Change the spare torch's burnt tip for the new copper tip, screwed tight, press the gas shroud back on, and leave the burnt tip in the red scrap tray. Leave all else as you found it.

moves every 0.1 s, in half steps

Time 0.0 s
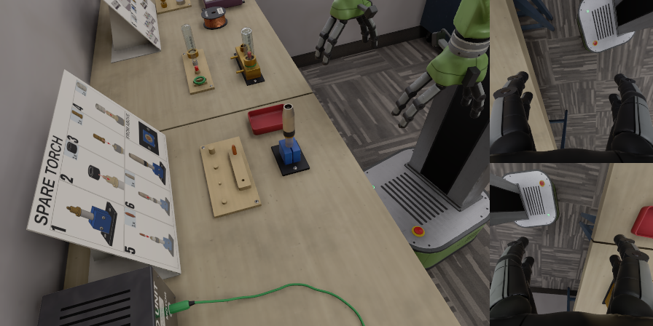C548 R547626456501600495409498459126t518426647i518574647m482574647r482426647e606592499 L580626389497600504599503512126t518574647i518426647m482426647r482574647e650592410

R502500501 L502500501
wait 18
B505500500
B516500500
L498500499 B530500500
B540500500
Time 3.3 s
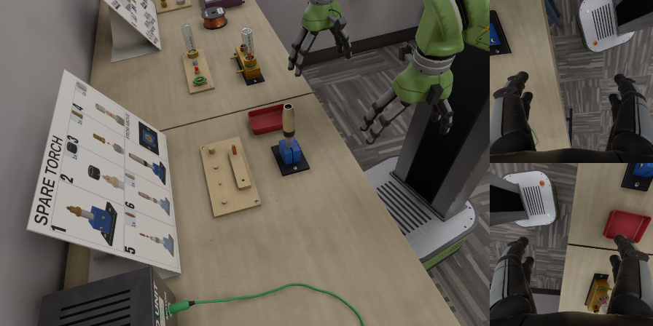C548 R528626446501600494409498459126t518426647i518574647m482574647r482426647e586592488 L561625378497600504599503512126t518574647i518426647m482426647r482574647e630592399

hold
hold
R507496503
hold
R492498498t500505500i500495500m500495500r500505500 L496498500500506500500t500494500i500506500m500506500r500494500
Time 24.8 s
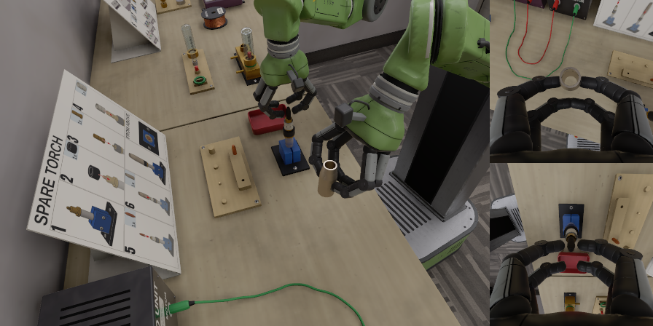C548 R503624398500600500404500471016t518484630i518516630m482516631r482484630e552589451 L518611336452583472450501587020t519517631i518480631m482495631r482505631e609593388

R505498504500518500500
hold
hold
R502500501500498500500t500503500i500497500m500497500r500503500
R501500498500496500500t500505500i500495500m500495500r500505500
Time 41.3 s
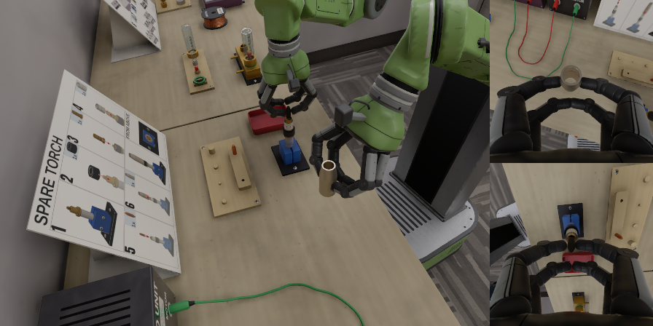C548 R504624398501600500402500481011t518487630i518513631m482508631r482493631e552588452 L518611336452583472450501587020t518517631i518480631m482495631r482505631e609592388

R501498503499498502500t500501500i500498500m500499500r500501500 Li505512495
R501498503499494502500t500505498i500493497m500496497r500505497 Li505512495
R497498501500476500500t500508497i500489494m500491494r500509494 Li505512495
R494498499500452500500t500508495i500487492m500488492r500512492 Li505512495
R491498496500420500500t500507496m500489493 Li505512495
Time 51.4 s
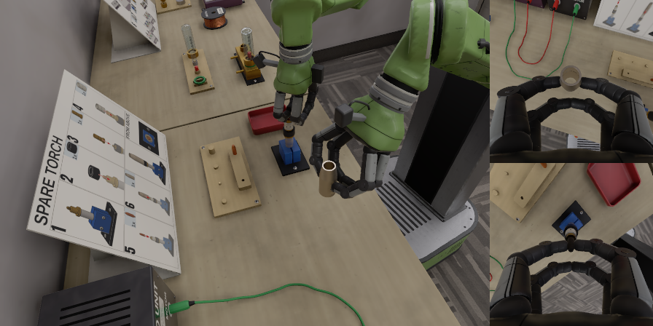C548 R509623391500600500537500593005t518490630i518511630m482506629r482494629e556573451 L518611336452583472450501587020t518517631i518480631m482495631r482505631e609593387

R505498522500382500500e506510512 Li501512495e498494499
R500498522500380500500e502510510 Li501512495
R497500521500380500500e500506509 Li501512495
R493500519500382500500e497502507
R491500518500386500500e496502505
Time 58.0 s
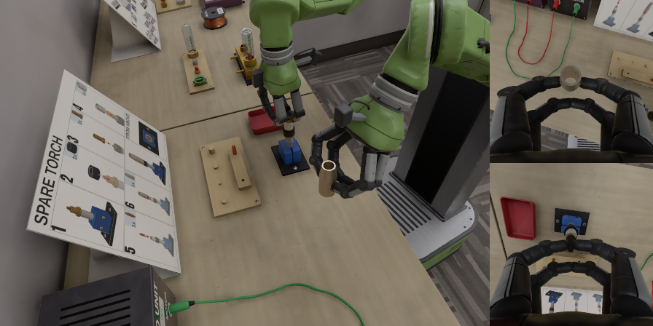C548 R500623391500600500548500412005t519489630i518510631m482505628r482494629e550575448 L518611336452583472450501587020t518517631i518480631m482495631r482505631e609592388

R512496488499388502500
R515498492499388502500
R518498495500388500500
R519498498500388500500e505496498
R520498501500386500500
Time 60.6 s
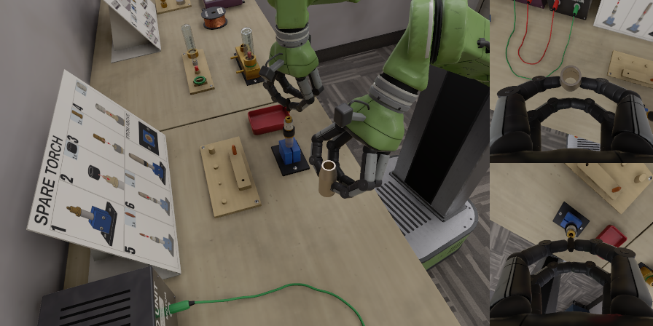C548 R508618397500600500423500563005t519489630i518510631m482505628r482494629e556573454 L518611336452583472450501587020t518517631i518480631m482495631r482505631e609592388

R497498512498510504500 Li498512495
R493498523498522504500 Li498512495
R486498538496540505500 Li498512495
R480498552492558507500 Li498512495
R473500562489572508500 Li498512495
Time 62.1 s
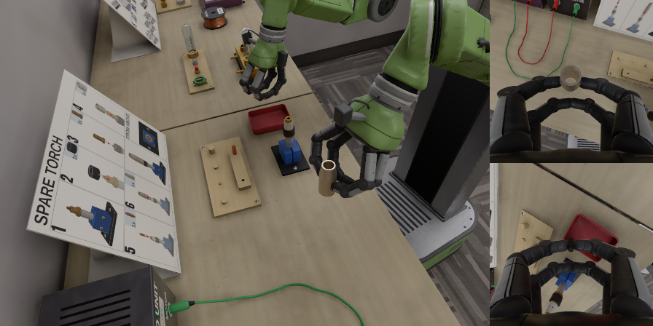C548 R488636425474595484573530562005t519489630i518510631m482505628r482494629e565602474 L518611336452583472450501587020t518517631i518480631m482495631r482505631e609592388

R493550506482546500500 Li498512495
R496536500487532500500t500507496i500486491 Li498512495
R498524499491520500500 Li498512495
R500510500496510500500 Li498512495
R501504503 Li498512495
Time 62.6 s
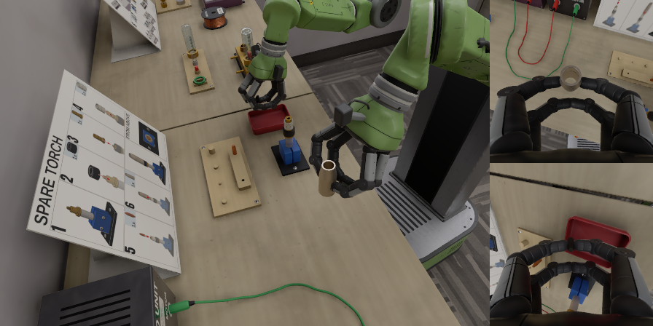C548 R487643425471594482584534542005t519489630i518510631m482505628r482494629e568607476 L518611336452583472450501587020t518517631i518480631m482495631r482505631e609592388

R502500501499502502500 Li498512495
R502500501 Li498512495
Re494512495 Li498512495
Li498512495
Li498512495
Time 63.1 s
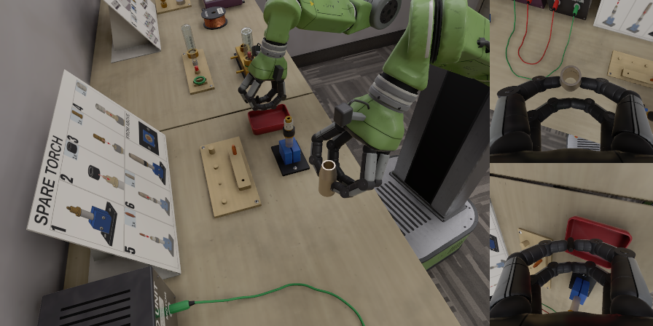C548 R487644425470594481584535541005t519489630i518510631m482505628r482494629e568608476 L518611336452583472450501587020t518517631i518480631m482495631r482505631e609592388

Li498512495
R502500501 Li498512495
R505506498 Li498512495
R509516495501500498500 Li498512495
R509526495 Li498512495
R506532496 Li498512495
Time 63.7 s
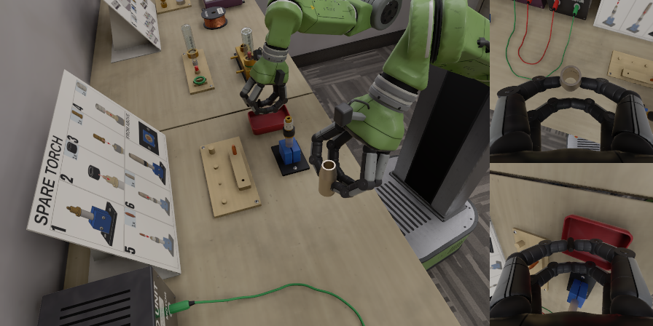C548 R488646425471594482585534541005t519489630i518510631m482505628r482494629e568609476 L518611336452583472450501587020t518517631i518480631m482495631r482505631e609592388

R504532497 Li498512495
R503530499 Li498512495
R502524501 Li497512495
R502520501 Li497512495
Li497512495
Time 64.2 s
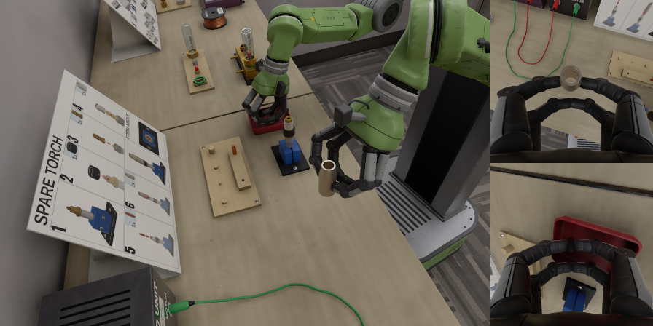C548 R488655424471594482585534541005t519489630i518510631m482505628r482494629e569611477 L518611336452583472450501587020t518517631i518480631m482495631r482505631e609592388

Li497512495
Li497512495
Li497512495
Rt500505497i500490494m500493496r500507496 Li497512495
Rt500502499i500496498m500497499r500503499 Li497512495
Rt500499500i500501500m500501500r500499500 Li497512495
R502500501500498500500t500499500m500501500 Li497512495
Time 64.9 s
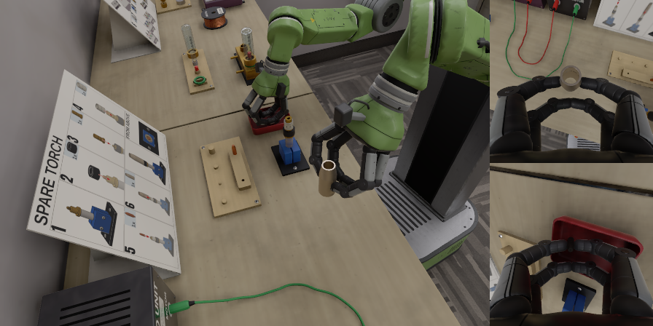C548 R488655424471594482585534541007t519488630i518511631m482506629r482493630e569611477 L518611336452583472450501587020t518517631i518480631m482495631r482505631e609592388

R502498501t500498500i500502500m500502500r500498500 Li497512495
R502486501500500500500t500498500i500502500m500502500r500498500 Li497512495
R502470501500502500500t500495500i500505500m500507500r500493500 Li497512495
R500452500t500495500i500505500m500509501r500491501 Li497512495
R497440496501498498500t500497500m500508501 Li497512495
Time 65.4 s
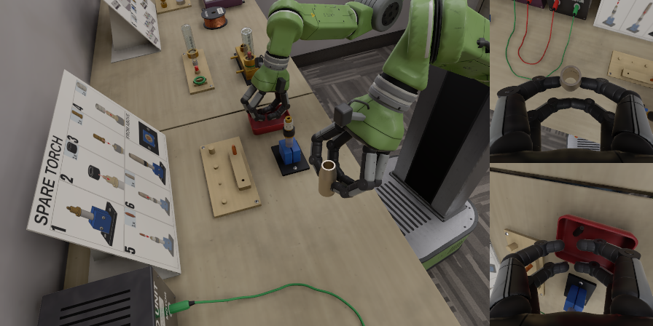C548 R488650424471594482585534541017t519483631i518516631m482513629r482487630e569610476 L518611336452583472450501587020t518517631i518480631m482495631r482505631e609592388

R493442483506488496500r500495501 Li497512495
R488452470511480496500i500501499 Li497512495
R483472461514472493500 Li497512495
R480488457515470492500 Li497512495
R481496456515468492500 Li497512495
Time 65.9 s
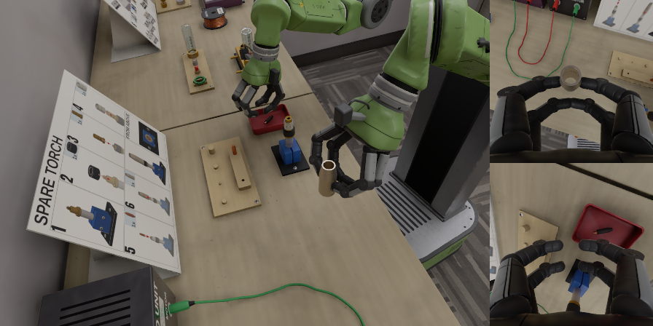C548 R485640416479597486577525559020t519482631i518518630m482517630r482482631e558602468 L518611336452583472450501587020t518517631i518480631m482495631r482505631e609592388

R483498456512468493500 Li497512495
R482498458512468493500 Li497512495
R481498460511468492500 Li497512495
R481496460511470492500 Li497512495
R480496462509470491500 Li497512495
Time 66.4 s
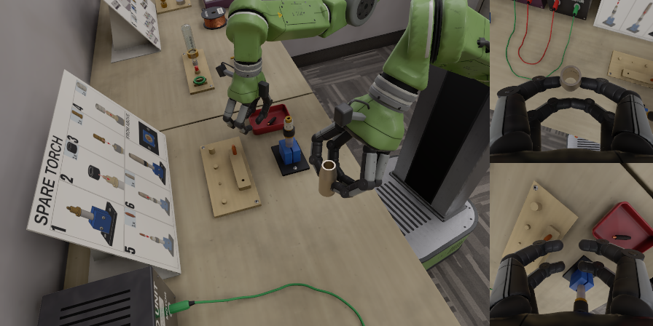C548 R480640405490599494557511581020t519482631i518518630m482517630r482482631e545593456 L518611336452583472450501587020t518517631i518480631m482495631r482505631e609592388

R480496462509470491500 Li497512495
R482500463507470490500 Li497512495
R485508466506472492500 Li497512495
R488522474503478493500 Li497512495
R492532485502488496500 Li497512495
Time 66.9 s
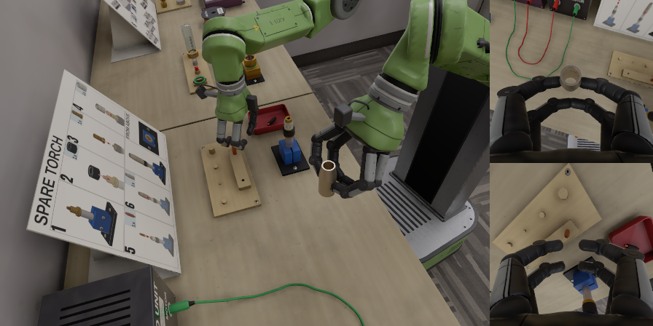C548 R475643395500600500535500594020t519482631i518518630m482517630r482482631e534582445 L518611336452583472450501587020t518517631i518480631m482495631r482505631e609592388

R498536495500494500500 Li497512495
R502536501 Li497512495
R501534503 Li496512495
R501526503 Li496512495
R501518503 Li496512495
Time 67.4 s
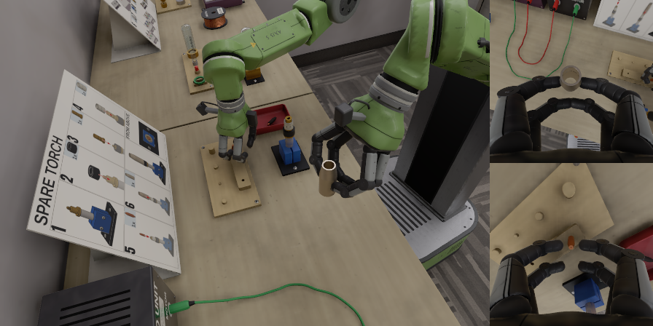C548 R475652394500600500532500595020t519482631i518518630m482517630r482482631e533584444 L518611336452583472450501587020t518517631i518480631m482495631r482505631e610592388

R502508501 Li496512495
R502502501 Li496512495
Li496512495
R503500504 Li496512495
Li496512495
Li496512495
Li496512495
Li496512495
Rt500504500i500498500m500498500r500503500 Li496512495
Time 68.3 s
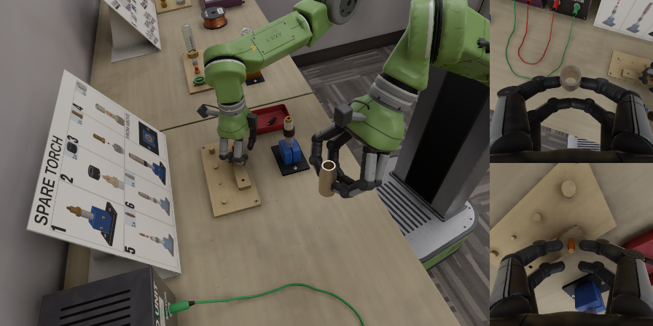C548 R475653394500600500533500595020t519482631i518518630m482517630r482482631e534585444 L518611336452583472450501587020t518517631i518480631m482495631r482505631e609592388

R503498504500498500500t500506500i500495500m500496500r500505500 Li496512495
Rm500496500r500505500 Li496512495
Rt500503500i500495500m500496500r500505500 Li496512495
Rt500503500i500495500m500496500r500505500 Li496512495
Rt500503500i500495500m500496500r500505500 Li496512495
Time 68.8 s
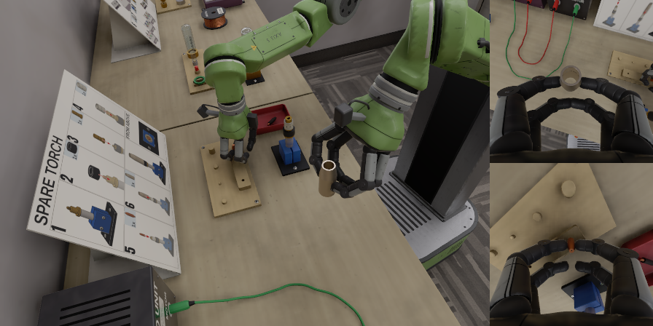C548 R475653394500600500532500595008t519488631i518512631m482512630r482489631e534585444 L518611336452583472450501587020t518517631i518480631m482495631r482505631e609592388

Rt500498500i500501500m500496501r500505500 Li496512495
Ri500501500m500496501r500505500 Li496512495
R502498501m500495500r500504500 Li496512495
R502498501500502500500t500502499i500497499m500498499r500502499 Li496512495
R502496501t500506497i500492496m500494496r500506496 Li496512495
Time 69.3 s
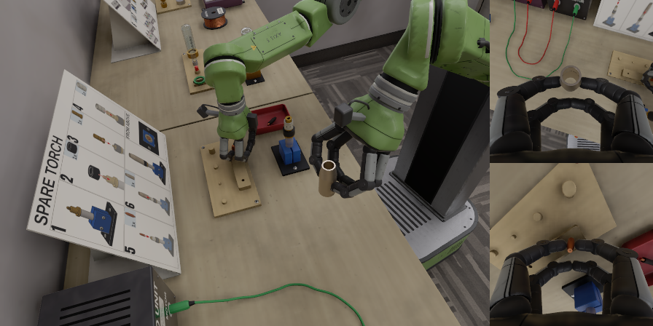C548 R475653394500600500532500595009t519487631i518512631m482508631r482494631e533585444 L518611336452583472450501587020t518517631i518480631m482495631r482505631e609592388

R503490504t500503500i500498500m500497500r500502500 Li496512495
R503482504t500502499i500497498m500496498r500504498 Li496512495
R503474504500496500500t500505497i500492496m500491495r500508495 Li496512495
R503464504500488500500t500508495i500487492m500487491r500513491 Li496512495
R506446505500472500500i500488493 Li496512495
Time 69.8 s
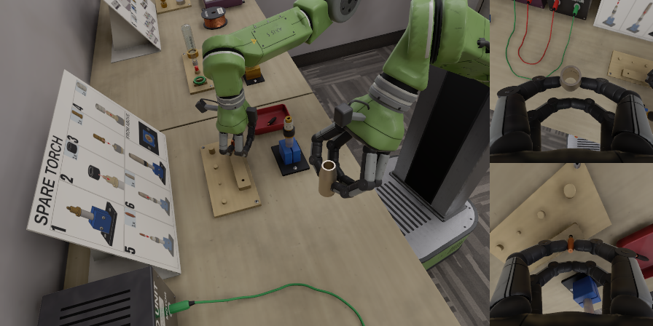C548 R475648394500600500529500596005t519489630i518510630m482506631r482495630e534583444 L518611336452583472450501587020t518517631i518480631m482495631r482505631e609592388

R512430508500458500500t500508496i500488493m500487492r500513492 Li496512495
R515410510500444500500 Li496512495
R522402510501434498500 Li496512495
R535408510501428498500 Lt501492496i496512495
R549424510501424498500 Li496512495
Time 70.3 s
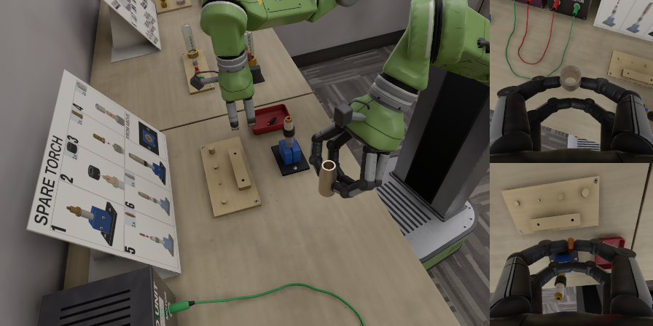C548 R479626396500600499478501598005t519489630i518510630m482506630r482496630e538575447 L518611336452583472450501587020t518517631i518480631m482495631r482505631e609592388

R563446508501424498500 Li496512495
R573464504503428499500 Li496512495
R581482501503432499500 Li496512495
R582494499501436498500 Li496512495
R575502500501446498500 Li496512495
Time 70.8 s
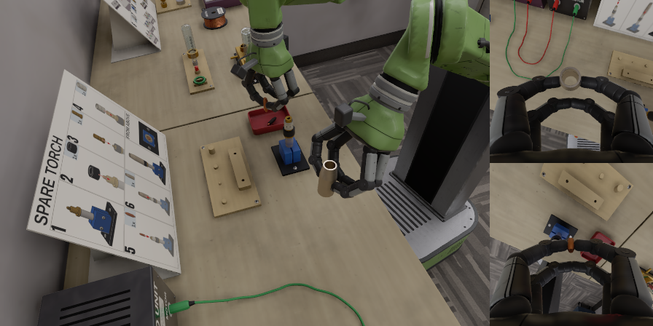C548 R498618397499600499424500565005t519489630i518510630m482506630r482496630e551572452 L518611336452583472450501587020t519517631i518480631m482495631r482505631e609592388

R559506502501458498500 Li496512495
R538510500501474498500 Li496512495
R520512501501488498500 Li496512495
R508508502501496498500 Li496512495
R502504501 Li496512495
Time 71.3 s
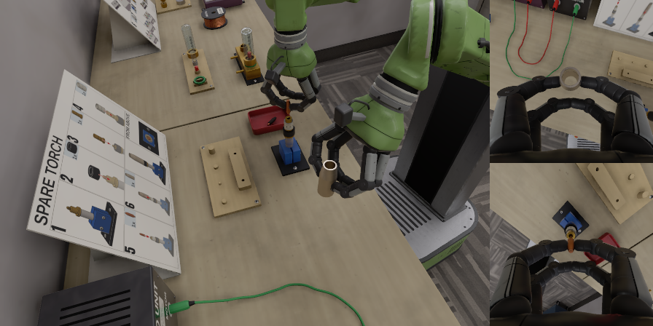C548 R507620397500600500412500547005t519489630i518510630m482506630r482496630e556573455 L518611336452583472450501587020t519517631i518480631m482495631r482505631e609592388

Li496512495
Li496512495
R503498504 Li496512495
Li496512495
Li496512495
Li496512495
R502500501 Li496512495
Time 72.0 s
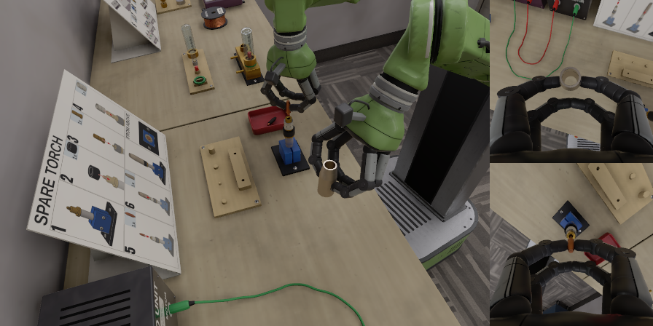C548 R507620397500600500412500547005t519489630i518510630m482506630r482496630e556573455 L518611336452583472450501587020t519517631i518480631m482495631r482505631e609592388

R501506503 Li496512495
R501510503 Li497512495
R501512503 Li497512495
R501510503 Li497512495
R501508503 Li497512495
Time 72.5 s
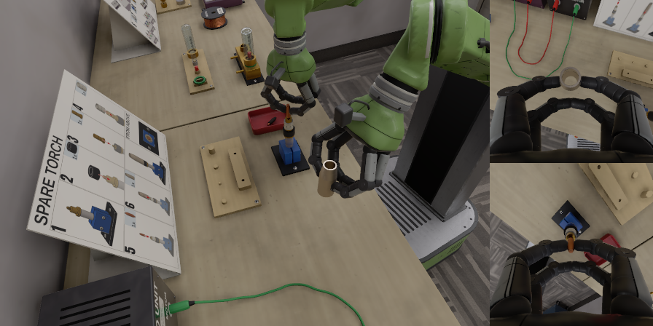C548 R507623397500600500412500547005t519489630i518510630m482506630r482496630e556575455 L518611336452583472450501587020t519517631i518480631m482495631r482505631e609592388

R502506501 Li497512495
Li497512495
R503502504 Li497512495
Li497512495
Li497512495
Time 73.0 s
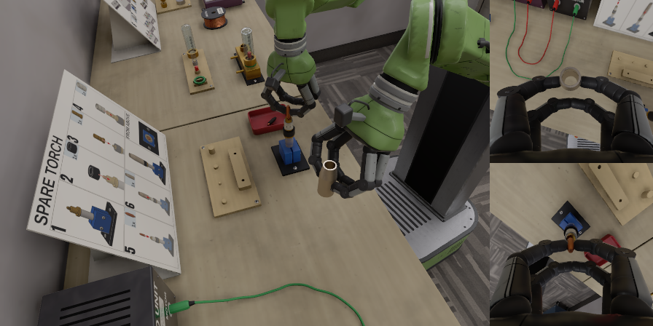C548 R507623397500600500412500547005t519489630i518510630m482506630r482496630e556575455 L518611336452583472450501587020t519517631i518480631m482495631r482505631e609592388

R503502504500504500500 Li497512495
R506502501500522500500 Li497512495
R510502498502548501500 Li497512495
R512502493500580500500 Li497512495
R512502488500606500500 Li497512495
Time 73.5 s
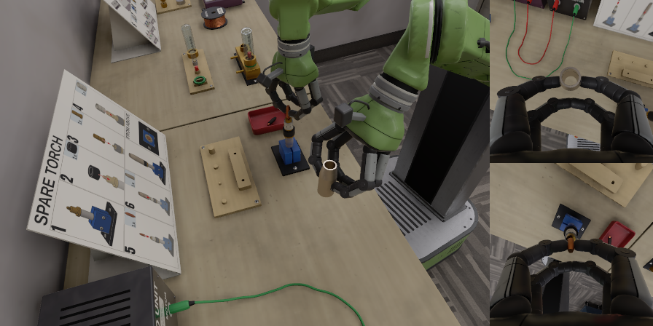C548 R508623396499600500440500580005t519489630i518510630m482506630r482496630e557577454 L518611336452583472450501587020t519517631i518480631m482495631r482505631e609592388

R511502485501616498500 Li497512495
R508502484501618498500 Li497512495
R501502483500620500500 Li498512495
R499502484500620500500 Li498512495
R494502484500620500500e488510483 Li498512495
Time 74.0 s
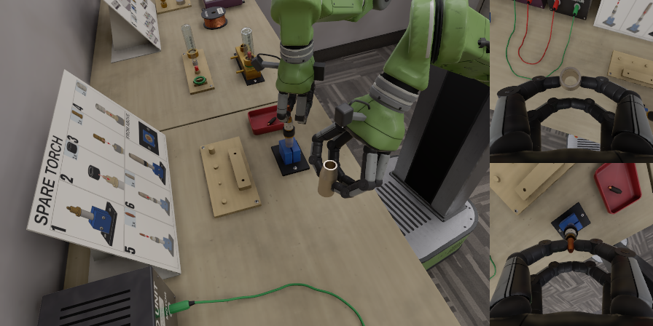C548 R509623391500600500542500591005t519489630i518510630m482506630r482496630e555582450 L519611336452583472450501587020t519517631i518480631m482495631r482505631e609592388

R491502487498620499500e489502486 Li498512495
R487502490500620500500 Li498512495
R486502493500620500500e486504487 Li498512495
R484502497499620502500e486502491 Li498512495
R482502500499618502500 Li498512495
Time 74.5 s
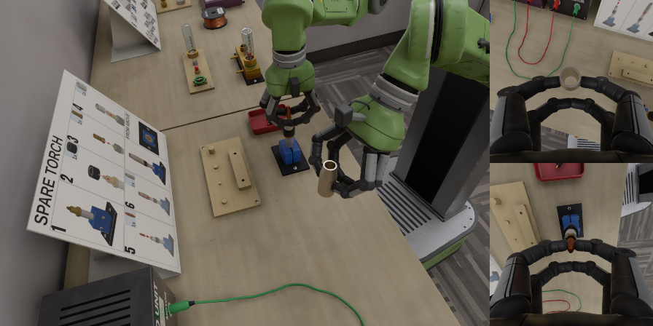C548 R505624388500600500600500505005t519489630i518510630m482506630r482496630e552583446 L518611336452583472450501587020t519517631i518480631m482495631r482505631e609593387

R482502505498620499500e486502496 Li498512495
R483500507498620499500e491500500 Li498512495
R485500513500620500500e494502504 Li498512495
R488500516500618500500e496504505 Li498512495
R491500518499618502500e497502507 Li498512495
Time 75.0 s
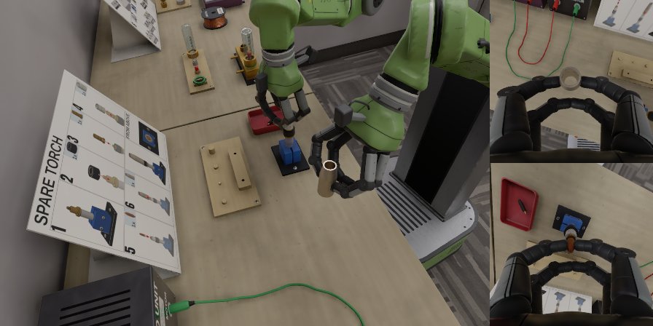C548 R501624390500600500551500414005t519489630i518510630m482506630r482496630e549583446 L518611336452583472450501587020t519517631i518480631m482495631r482505631e609593388

R495500520499618502500e499502511 Li498512495
R499500521500618500500e499504511 Li498512495
R503500521500620500500e501504512 Li498512495
R508502521500618500500e508500515 Li498512495e498500499
R511500519500618500500 Li499512495
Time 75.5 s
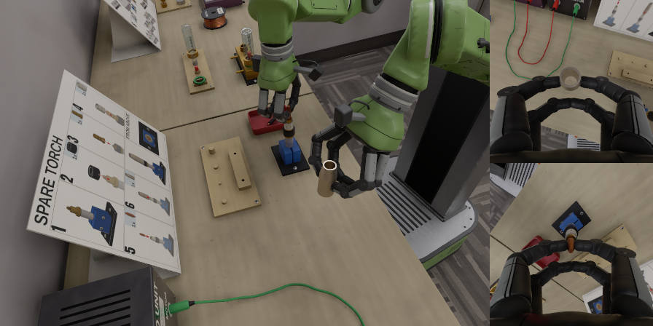C548 R501624395500600500448500415005t519490630i518511630m482506630r482496630e550583450 L518611336452583472450501587020t519517631i518480631m482495631r482505631e609592388

R515500516500618500500 Li499512495
R515500514500616500500 Li499512495
R515500510500596500500 Li499512495
R513500506500572500500
R509500504500540500500
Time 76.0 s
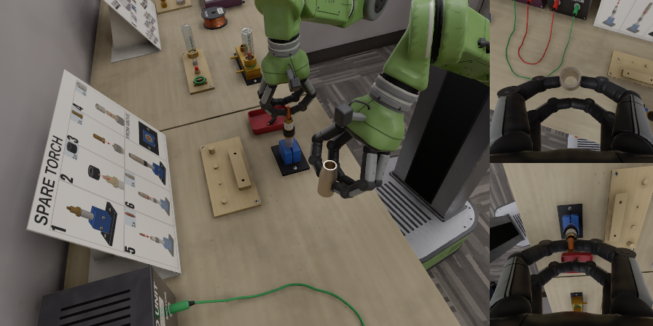C548 R504624397500600500401500484005t519490630i518511630m482506630r482496630e552589451 L518611336452583472450501587020t519517631i518480631m482495631r482505631e609592388

hold
hold
Rt500505497i500490495m500490495r500510495
R501498503502492501500t500502499i500496498m500496498r500504498
R497498501502474501500t500499500i500501500m500501500r500499500
